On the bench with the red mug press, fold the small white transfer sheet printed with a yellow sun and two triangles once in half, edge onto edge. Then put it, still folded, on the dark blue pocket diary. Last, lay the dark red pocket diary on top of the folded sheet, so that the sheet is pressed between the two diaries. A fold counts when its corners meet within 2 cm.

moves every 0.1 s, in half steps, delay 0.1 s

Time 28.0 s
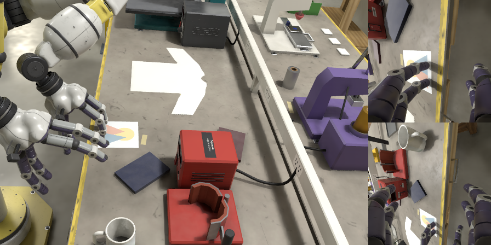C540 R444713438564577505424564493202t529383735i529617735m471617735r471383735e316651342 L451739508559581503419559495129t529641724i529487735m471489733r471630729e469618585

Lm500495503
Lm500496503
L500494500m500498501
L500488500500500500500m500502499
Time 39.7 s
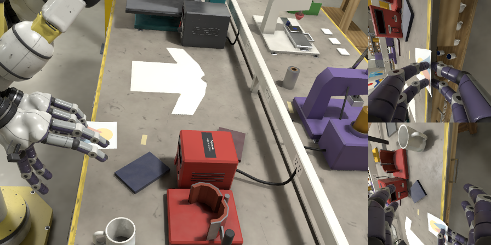C540 R444713439564577505424564493202t529383735i529617735m471617735r471383735e316651342 L434739504581557511443582493000t529512736i529487736m471488735r471513735e440608533

Lt500498498i500502498m500502499r500492499
Lt500487494i500517492m500515493r500484493
Lt500478489i500530485m500528486r500472485
Lt500472486i500539479m500539479r500463479
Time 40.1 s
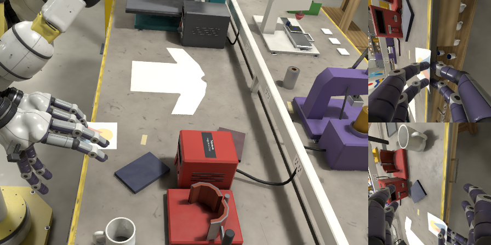C540 R444713439564577505424564493202t529383735i529617735m471617735r471383735e316651342 L434739504581557511443582493000t529511735i529488735m471487736r471510736e440608533

Li500538480
Lm500537481r500465480
L503496500500500503500
L506490501500500510500
L508482501497500517500
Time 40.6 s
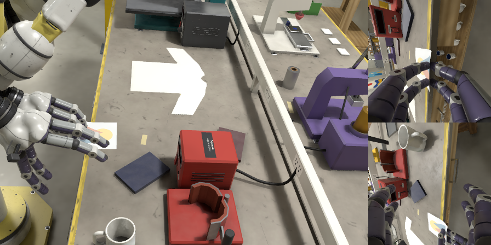C540 R444713438564577505424564493202t529383735i529617735m471617735r471383735e316651342 L434738505580559510442581493000t529509735i529490735m471489735r471509735e441608534

L512474504496498522500
L514470502497500527500
L516470501497500527500
L516470501495500528500
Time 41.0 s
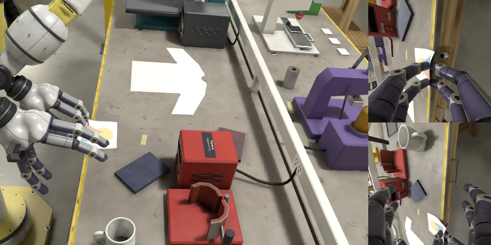C540 R444713438564577505424564493202t529383735i529617735m471617735r471383735e316651342 L436734505570571509429570492000t529508735i529490735m471489735r471509735e449603552

L516472501495500528500
L518472502497498527500
L520474503497498527500e531506603
L518476502497500527500
